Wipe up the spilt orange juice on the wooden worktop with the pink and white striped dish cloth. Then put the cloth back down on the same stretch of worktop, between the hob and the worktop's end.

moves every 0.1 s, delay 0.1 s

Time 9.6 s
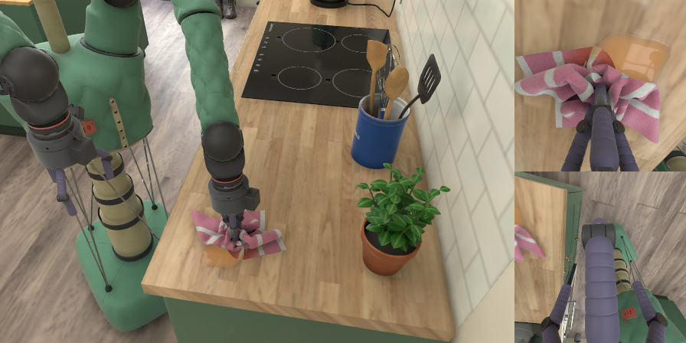C544 R417636379500600500418500443102e355528421 L487680386506599488418498443004e462568463

L463504476
L453504471
L450504470
L456503473
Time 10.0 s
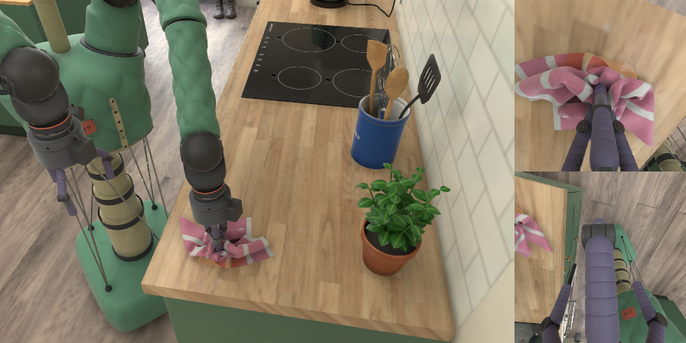C544 R417636379500600500418500443102e355528421 L478680380506599488418498443004e457570458

L467503479
L486503488
L505503497
L526503506
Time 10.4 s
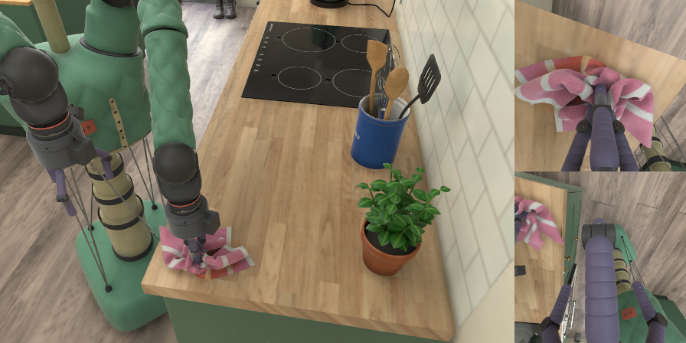C544 R417636379500600500418500443102e355528421 L468680372506599488418498443004e450573453

L543502513
L555502519
L558502521
L550502518
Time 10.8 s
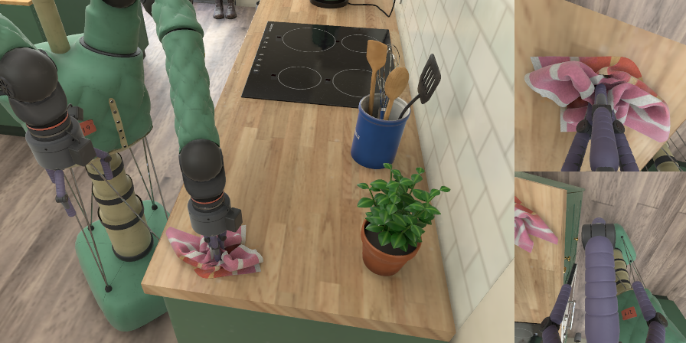C544 R416636379500600500418500443102e355528421 L481680375506599487418497443005e455575455

L537502512
L516502502
L497502492
L478501482
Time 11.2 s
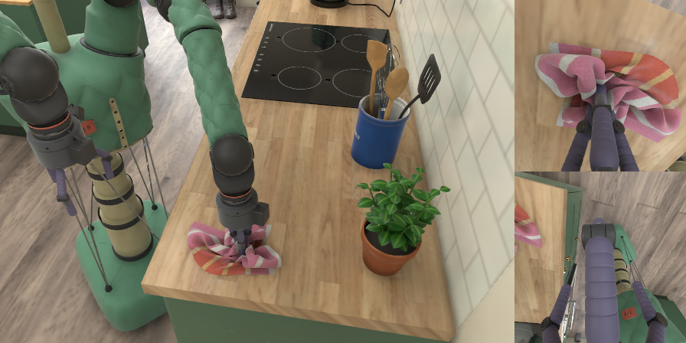C544 R417636379500600500418500443102e355528421 L491680377505599488418497443004e461578458

L463502474
L453501470
L451502470
L459501475
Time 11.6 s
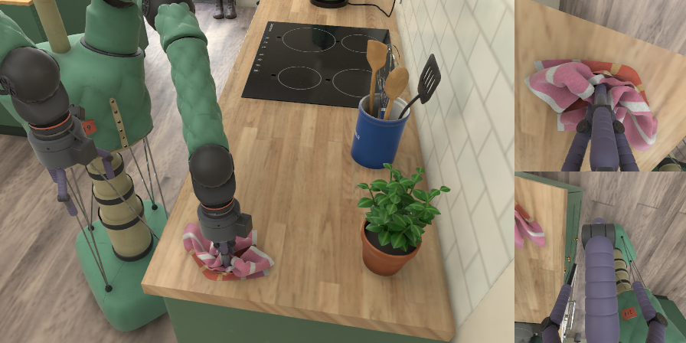C544 R417636379500600500418500443102e355528421 L481680369506599488418498443004e455580453

L471502481
L490502489
L508501498
L524501507
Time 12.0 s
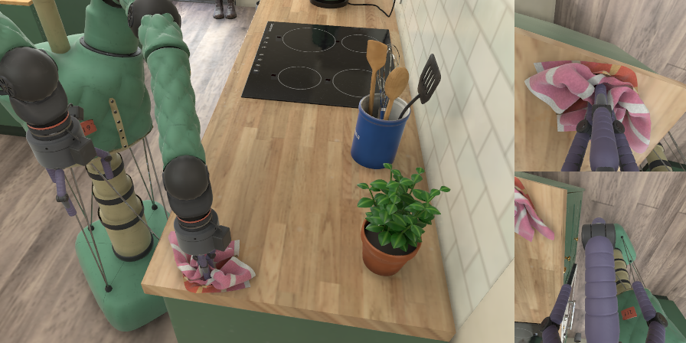C544 R417636379500600500418500443102e355528421 L473680363506599488418498443004e448584448

L537501515
L543502521
L544501523
L537501521
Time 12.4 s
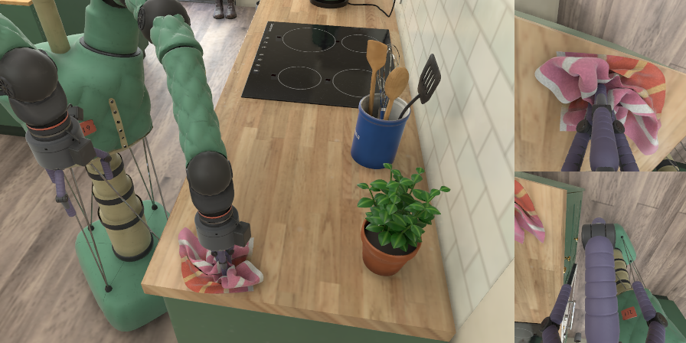C544 R416636379500600500418500443102e355528421 L484680366506599487418497443005e453586450

L528501517
L517501511
hold
hold
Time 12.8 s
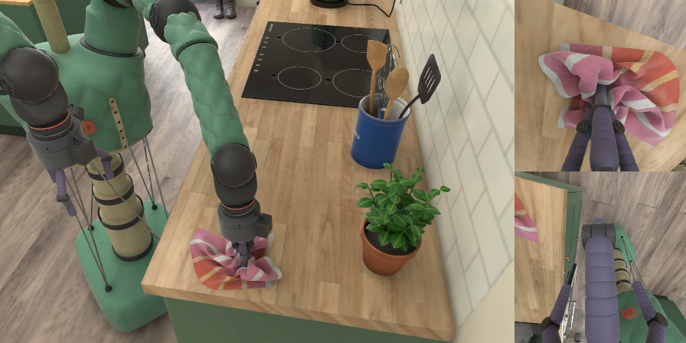C544 R417636379500600500418500443102e355528421 L493680370506599487418497443005e458586453

hold
hold
hold
L494502500
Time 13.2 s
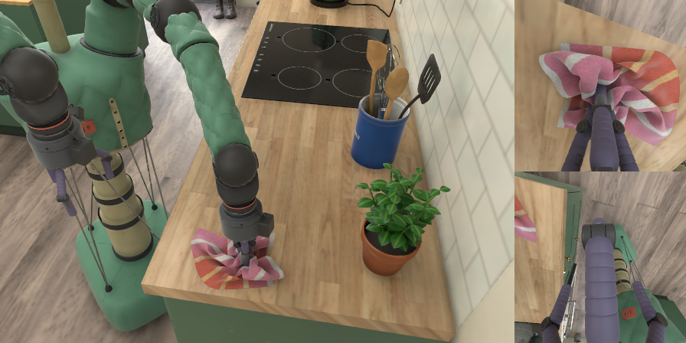C544 R417636379500600500418500443102e355528421 L493680371506599487418498443005e458586453

L487502497
L474501491
L463502486
L455502482
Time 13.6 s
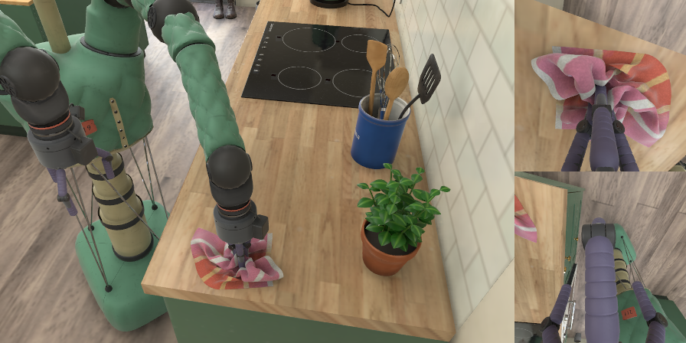C544 R417636379500600500418500443102e355528421 L491680369506599487418498443004e457586453

L453501482
L457501487
L464502493
L479502502
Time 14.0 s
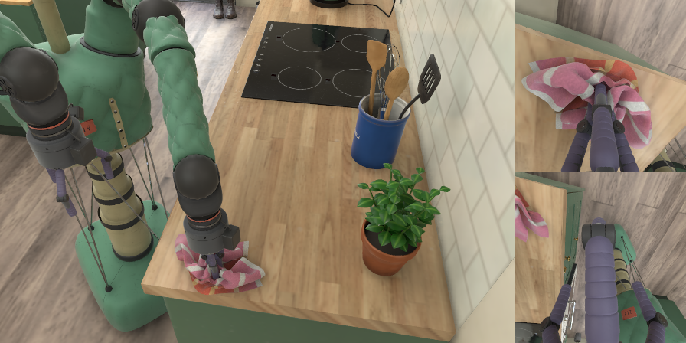C544 R417636379500600500418500443102e355528421 L478680364507599488418498443004e450586449

L496502511
L515502521
L531502530
L543502535
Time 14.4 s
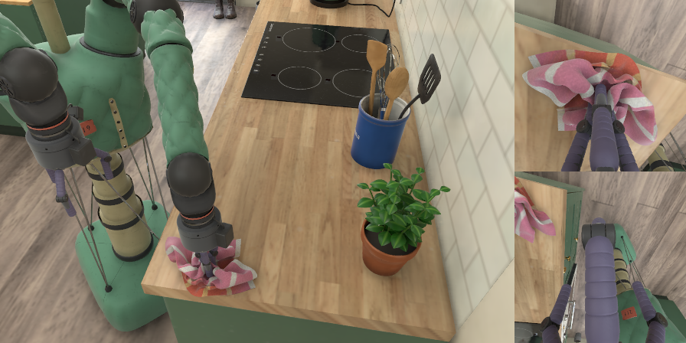C544 R416636379500600500418500443102e355528421 L475680366506599487418498443005e450582450

L547501537
L541501533
L529502528
L509502518
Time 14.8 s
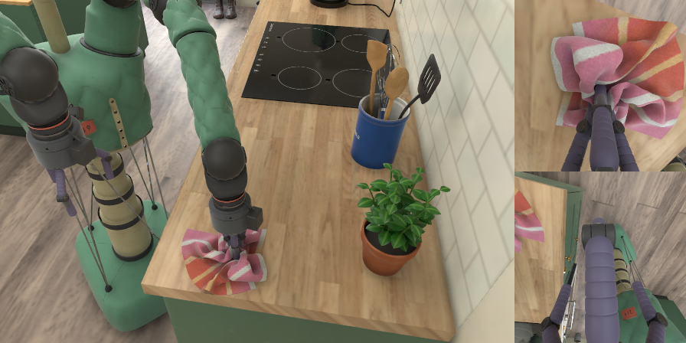C544 R417636379500600500418500443102e355528421 L489680376506599487418497443005e459579456

L490501509e501494499
L470502499
L453502491
L442501486
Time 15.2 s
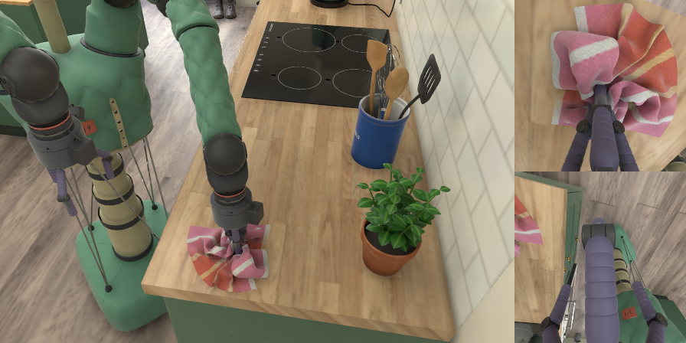C544 R417636379500600500418500443102e355528421 L487680378506599487418498443004e460575458

L440501485
L448502488
L461502494
L481502504
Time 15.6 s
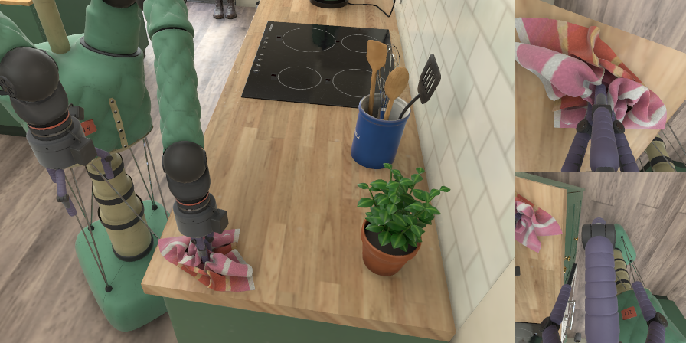C544 R417636379500600500418500443102e355528421 L470680373507599488418498443004e452573454

L500502513
L519502523
L534502531
L543501535
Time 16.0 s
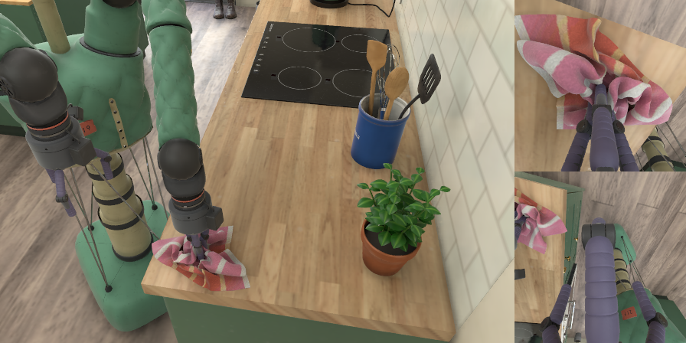C544 R416636379500600500418500443102e355528421 L470680376506599487418498443005e452570455

L543501535
L535502530
L523501524
L512502516
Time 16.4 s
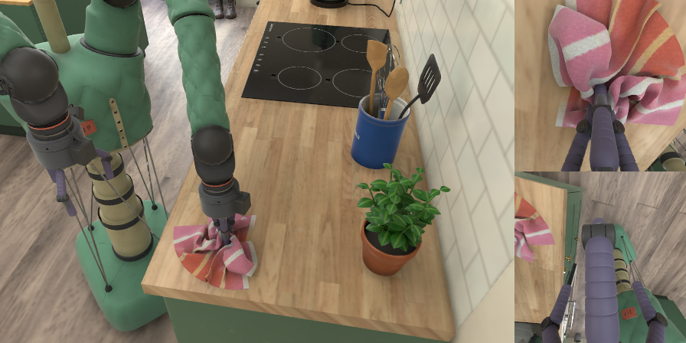C544 R417636379500600500418500443102e355528421 L483680385506599487418497443005e460568461

hold
hold
hold
hold
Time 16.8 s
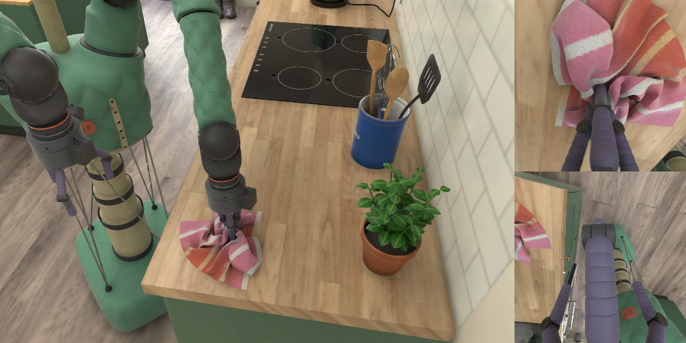C544 R417636379500600500418500443102e355528421 L485680388506599487418497443005e462567463

L500483503
L501465504
L502448505
L504440508
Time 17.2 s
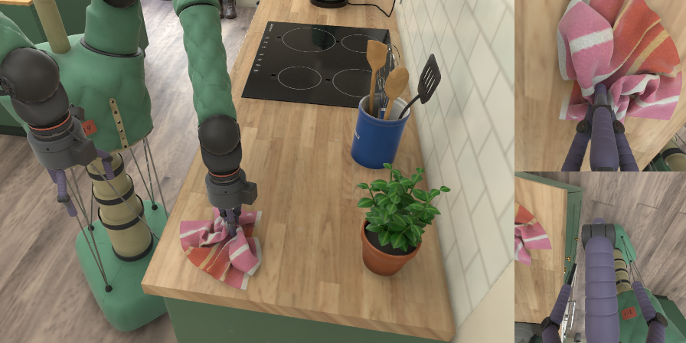C544 R417636379500600500418500443102e355528421 L486675388506599488418498443004e462564464

L507438512
L511439516501500501500
L516443522
L521449528502500501500
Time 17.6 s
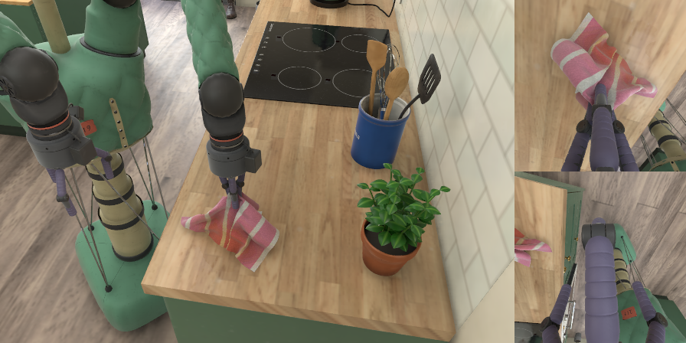C544 R417636379500600500418500443102e355528421 L488658391506599487418498443004e461551471

L527461536503500501500
L531472542504500502500
L535486547504500502500
L538496550504500502500
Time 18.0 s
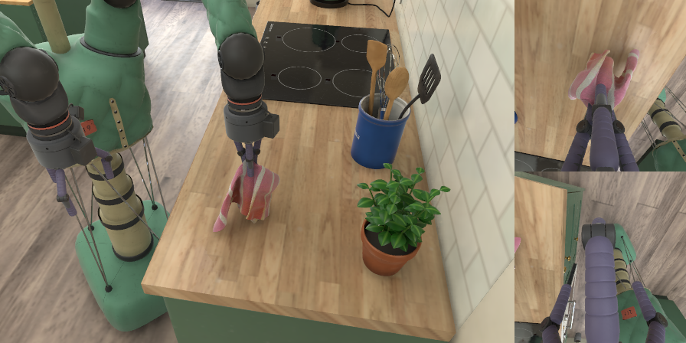C544 R417636379500600500418500443102e355528421 L498644403505599491418498443004e463543480

L537507549504500502500
L535516547504500502500
L530526542504500501500
L526535536504500501500
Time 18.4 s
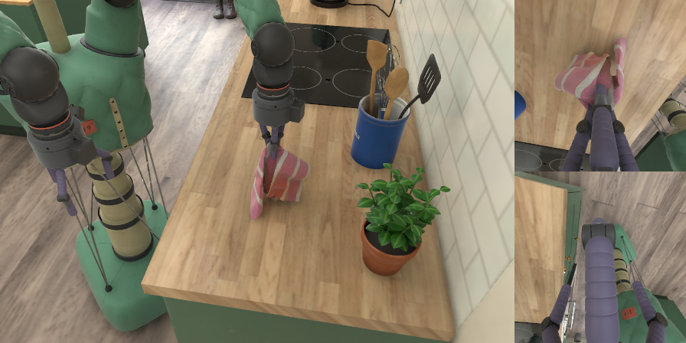C544 R417636379500600500418500443102e355528421 L510646418502600495418498443004e469542488

L522543531504500501500
L519547526
L514548521502500501500
L511546517502500500500
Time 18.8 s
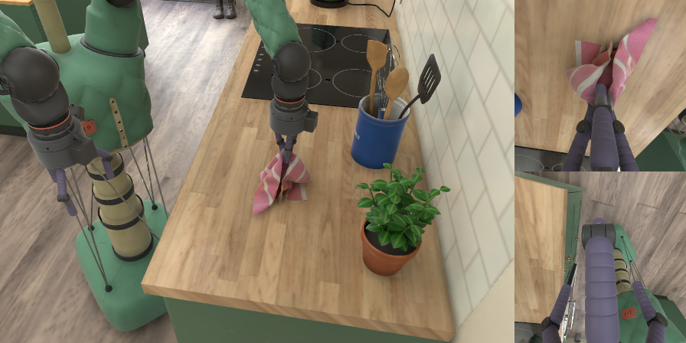C544 R417636379500600500418500443102e355528421 L517659427500600498418499443004e476549490

L507542512
L504537508
L502524504
L500512502
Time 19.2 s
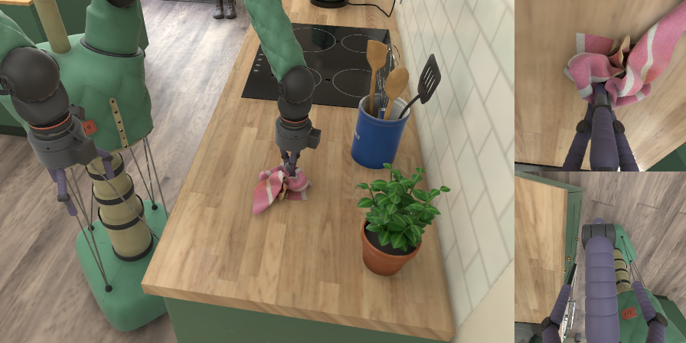C544 R417636379500600500418500443102e355528421 L521673431500600500418500443004e480559489

hold
hold
hold
L498498500500500500531
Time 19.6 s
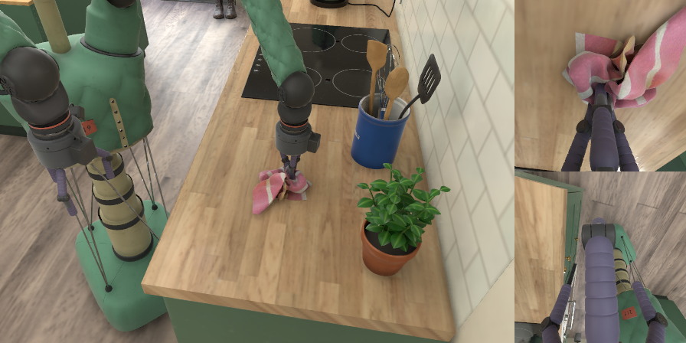C544 R417636379500600500418500443102e355528421 L521677432500600500418500443004e481561488

L498497500500500500540
L499495500500500500540
L499492501500500500540
L499482501500500500540
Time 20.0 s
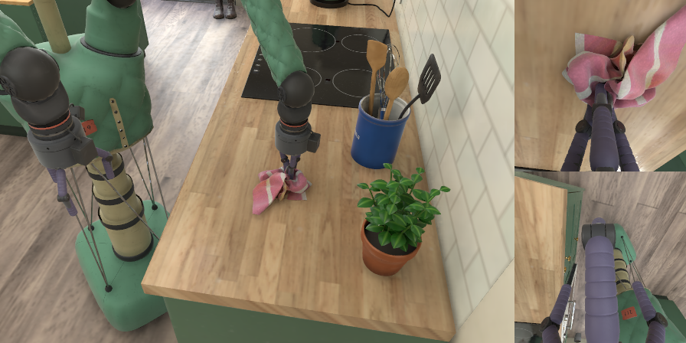C544 R417636379500600500418500443102e355528421 L521677432500600500418500443007e481560488

L499471501500500500540
L498462501500500500540
L497458502500500500540
L492457505500500500529
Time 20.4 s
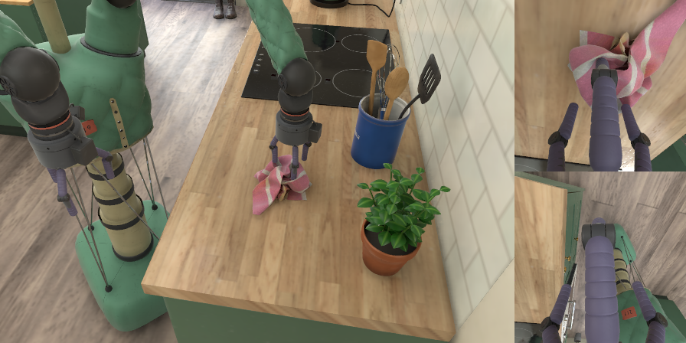C544 R417636379500600500418500443102e355528421 L521668432500600500418500443079e479556490

L487457510
L480457517
L473457522
L469457526
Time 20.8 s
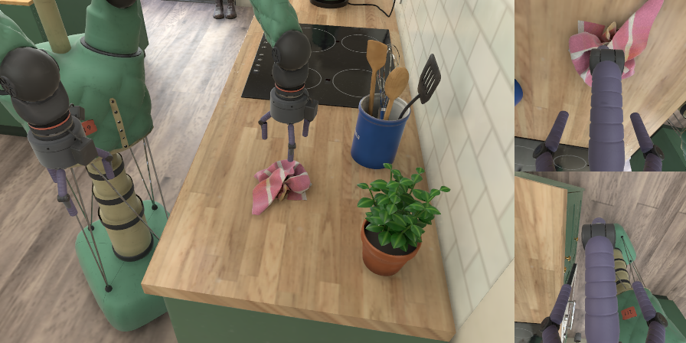C544 R417636379500600500418500443102e355528421 L517654435501600500418500443101e475545495

L469459526
L477470519
hold
L494493504
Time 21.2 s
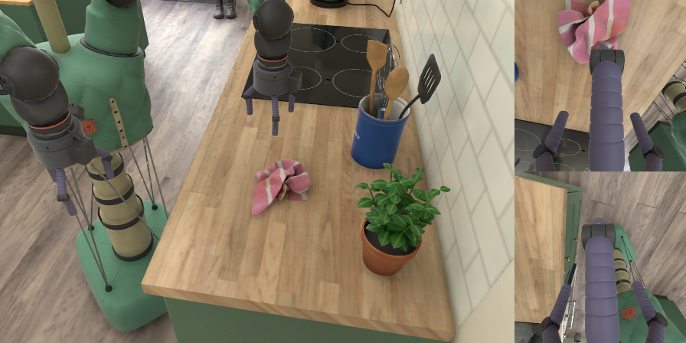C544 R417636380500600500418500443102e355528421 L508643443501600500418501443101e469533504

hold
hold
hold
hold
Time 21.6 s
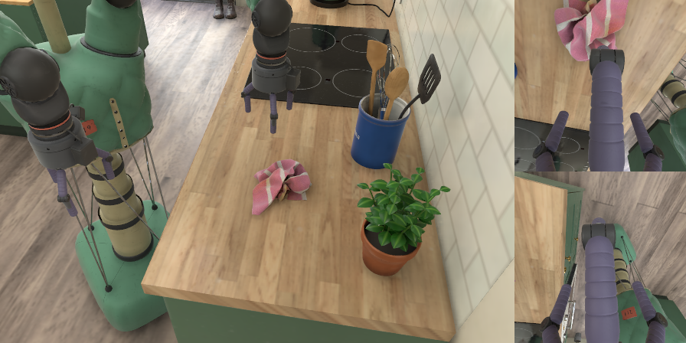C544 R417636379500600500418500443102e355529421 L508642443500600500418500443101e468532505

hold
hold
hold
L498498501
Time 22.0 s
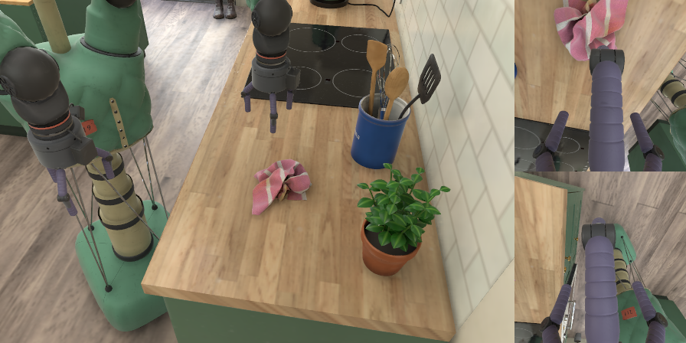C544 R417636379500600500418500443102e355528421 L508642443500600500418500443101e468532505

hold
hold
hold
hold
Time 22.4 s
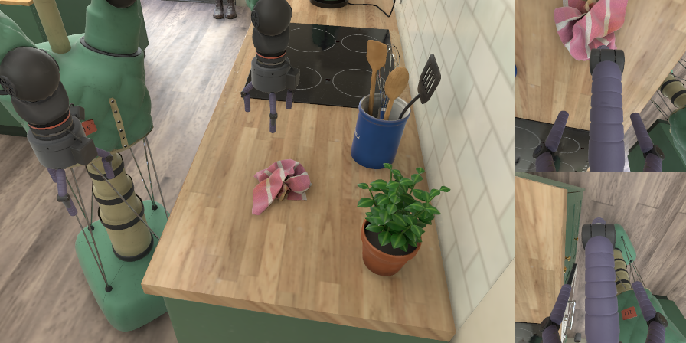C544 R417636379500600500418500443102e355528421 L507642443500600500418500443101e468532505

hold
hold
hold
hold
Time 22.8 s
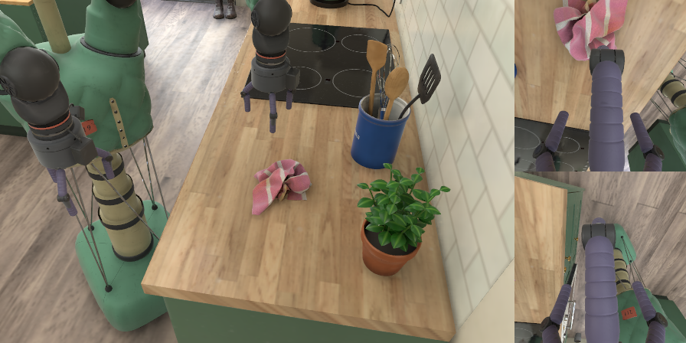C544 R417636379500600500418500443102e355528421 L507642443500600500418500443101e468532505

hold
hold
hold
hold
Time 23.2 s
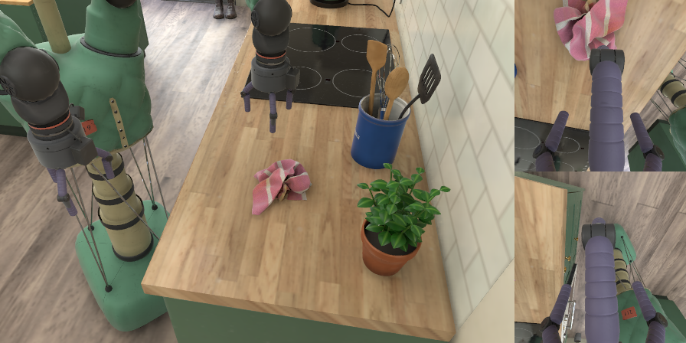C544 R417636379500600500418500443102e355528421 L507642443500600500418500443101e468532505

done
